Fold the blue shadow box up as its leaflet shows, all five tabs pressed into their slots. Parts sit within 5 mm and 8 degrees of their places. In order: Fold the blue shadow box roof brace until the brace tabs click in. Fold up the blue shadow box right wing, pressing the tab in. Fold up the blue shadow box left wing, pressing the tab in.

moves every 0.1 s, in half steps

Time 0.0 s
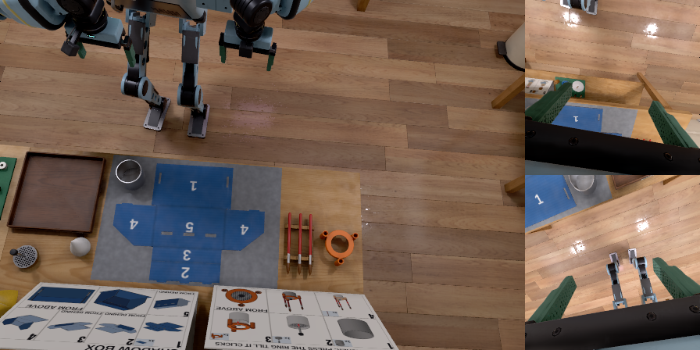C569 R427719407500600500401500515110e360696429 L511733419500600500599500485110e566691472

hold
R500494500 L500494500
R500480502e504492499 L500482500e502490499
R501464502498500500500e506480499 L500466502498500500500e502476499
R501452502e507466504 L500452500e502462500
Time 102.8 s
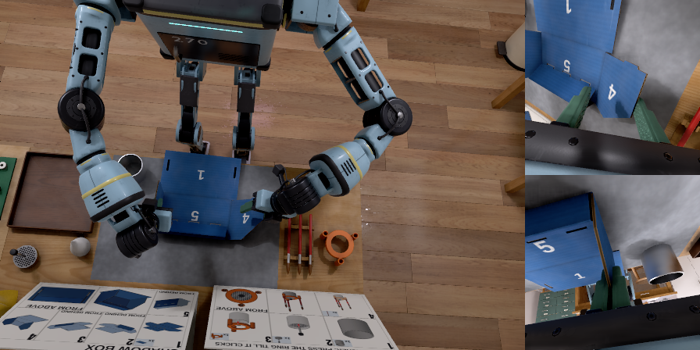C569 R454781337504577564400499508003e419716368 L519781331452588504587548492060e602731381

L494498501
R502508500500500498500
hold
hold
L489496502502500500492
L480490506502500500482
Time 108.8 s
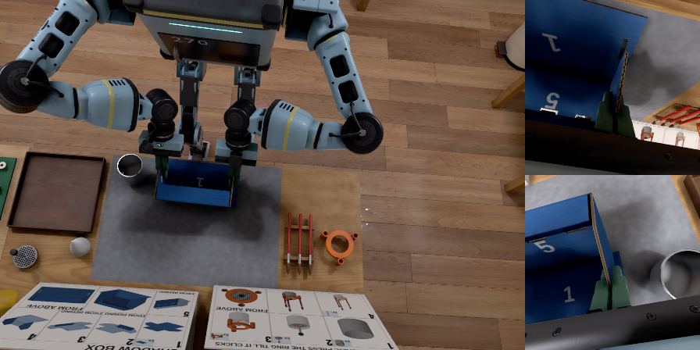C569 R455782355495580440400500508003e392701373 L506783351494580440600501491002e582722365

R500516510483500502500 L502512509485498501500
L501508506494498501500
R500508502500502500500
hold
hold
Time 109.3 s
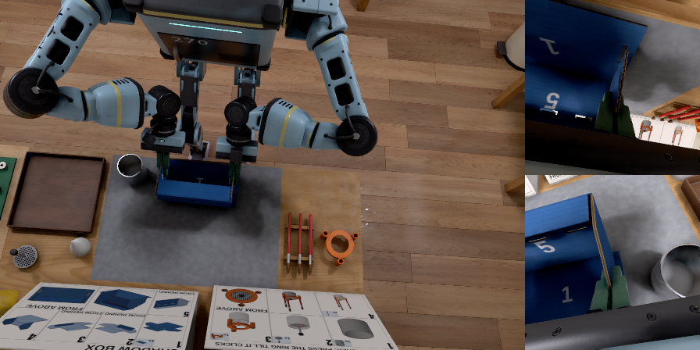C569 R456783357495575434400500508003e395704372 L506784352494575434600501491002e580725365

R499508504498500500500 L500506502500500500500
R499512504496500501500 L499506504496500499500
R501512506494500501500 L499508504494500501500e487496493
R501512506494500501500 L501506502494500501500e480480487
R501512506496500499500 L500506502496500499500e475470482
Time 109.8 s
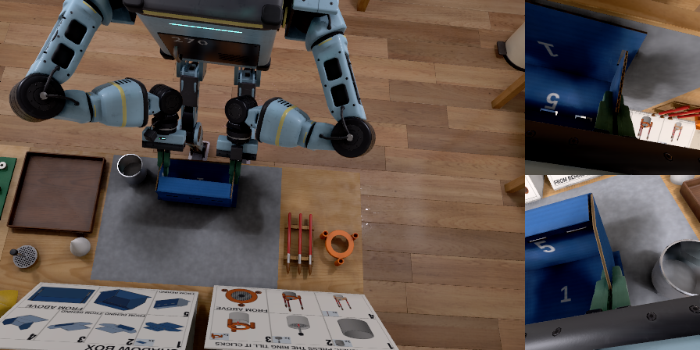C569 R456784358494569428400500508003e397708371 L506785353493569428600500491002e577724363

R499510506498500500500 L500504502496500499500e470462481
R499510504498500500500 L500504502498500500500e469464483
R499510504498502500500 L500504502498500500500e476472486
Le485484492
R500508502
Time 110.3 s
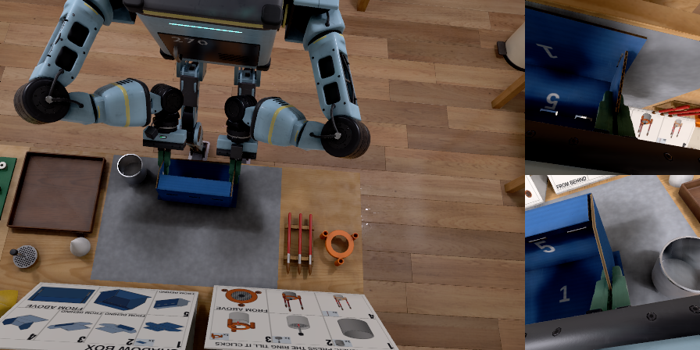C569 R456785358494566425400500508003e398710371 L506786354493567426600500491002e570717360

hold
hold
R499510504502500500500 L500504502502500500500e497494497
R499512506 Le487490495
R498514508502500500500 L499506504502500500500e483486494
R498514508 L501508506502500500500e479484493
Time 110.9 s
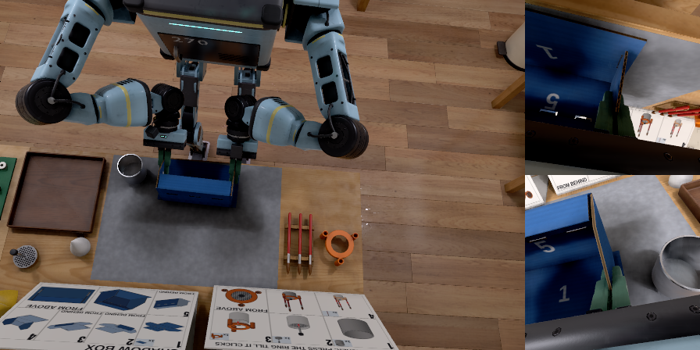C569 R456785359494565424400500508003e399711371 L506786354493565425600500491002e568715359

R499516506502500499500 L501508504502500500500e481486495
L501508504502500499500e486488497
R499516504 L501508502e490492498
L501510502e494498499
R499518504 L501512502e496502499
